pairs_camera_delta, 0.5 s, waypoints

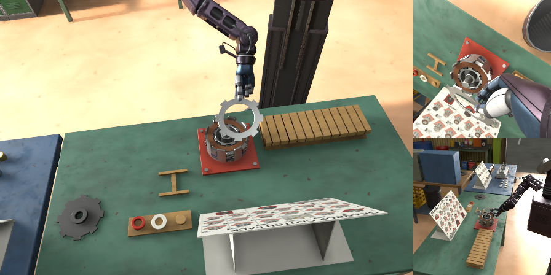R 106 -123 959, -10 87 -48, 7 49 87, 0, tips 12 33 105, 20 44 105, 4 43 105, -9 36 47, -18 35 43. Base. Camera 912, -6 -58 -81

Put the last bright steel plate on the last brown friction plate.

position x=-45 y=+23 z=+33 rotation rx=-17.5 ry=-8.3 rz=-9.0 thumb thumb_x=+1 thumb_y=+22 thumb_z=-10 index index_x=-2 index_y=-8 index_z=-3 middle middle_x=+1 middle_y=-10 middle_z=-5 ring ring_x=+0 ring_y=+0 ring_z=+0 little little_x=+0 little_y=+0 little_z=+0 | base forward=+0 left=+1 turn_left=+0.0
